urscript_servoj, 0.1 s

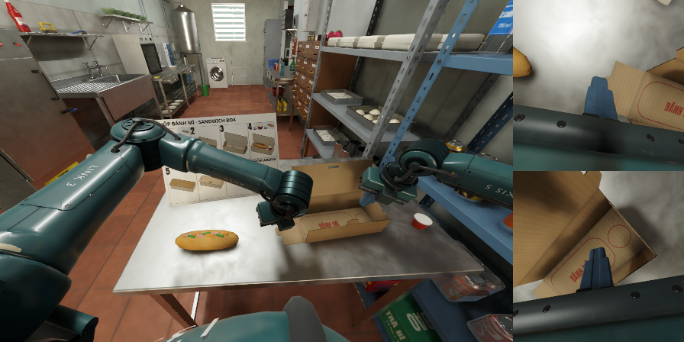R joints 89 51 -92 100 -100 72 61, 531 -224 910, 29 11 -95, -17 -97 -17, 0. L joints 92 16 -102 109 -111 90 124, 426 35 882, 34 17 -92, 48 -88 1, 0. Torso joints 353. Base. Camera 114 19 1295, 78 17 -60, 21 -98 0
servoj([1.5477, 0.8988, -1.6028, 1.7488, -1.7424, 1.2483, 1.0712]) # right
rq_move(255) # right
servoj([1.6107, 0.2751, -1.7865, 1.9108, -1.9384, 1.5692, 2.1691]) # left
rq_move(255) # left
set_torso([0.353])
set_base([0.000, 0.000, 0.0000])

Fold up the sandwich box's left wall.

servoj([1.5464, 0.8987, -1.6035, 1.7486, -1.7436, 1.2472, 1.0712]) # right
servoj([1.5916, 0.2451, -1.7612, 1.8383, -1.8563, 1.6415, 2.2832]) # left
set_base([0.000, 0.000, -0.0005])
